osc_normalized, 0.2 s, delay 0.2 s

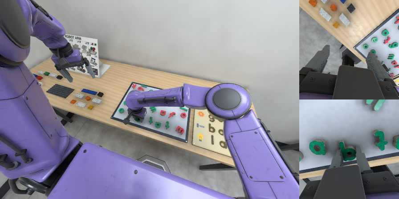R 359 171 18, 0 0 -100, -5 -100 0, 34. L 380 460 269, 0 0 -100, 56 -83 0, 94. Base. Camera 120 22 603, 56 18 -81, 31 -95 0

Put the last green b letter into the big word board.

[-0.003, -0.007, 0.087, 0.000, 0.000, 0.000, 0.34, 0.000, 0.000, 0.000, 0.000, 0.000, 0.000, -1.00, 0.000, 0.000, 0.000]
